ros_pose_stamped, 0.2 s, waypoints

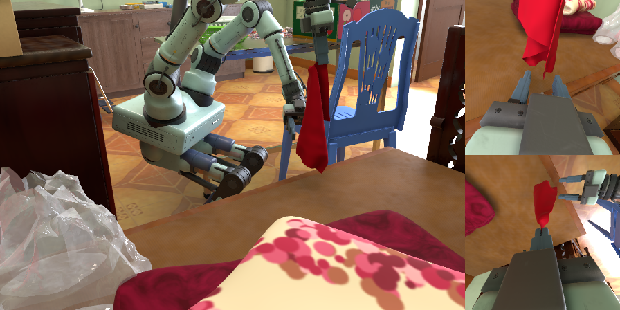R 479 -224 372, 16 -4 -99, -46 88 -11, 2. L 424 -178 135, 37 -85 -37, -92 -39 0, 46. Camera 680 -1347 574, -36 85 -39, 93 38 -3
right_pose: {position: {x: 0.4786, y: -0.2241, z: 0.3723}, orientation: {x: -0.243, y: 0.967, z: -0.038, w: 0.071}}
right_gripper: {position: 0.0024}
left_pose: {position: {x: 0.4242, y: -0.1780, z: 0.1354}, orientation: {x: 0.692, y: -0.456, z: 0.467, w: 0.308}}
left_gripper: {position: 0.0460}

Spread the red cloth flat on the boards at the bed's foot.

right_pose: {position: {x: 0.4786, y: -0.2243, z: 0.3722}, orientation: {x: -0.242, y: 0.967, z: -0.037, w: 0.071}}
right_gripper: {position: 0.0000}
left_pose: {position: {x: 0.4364, y: -0.2068, z: 0.1234}, orientation: {x: 0.687, y: -0.462, z: 0.465, w: 0.312}}
left_gripper: {position: 0.0060}
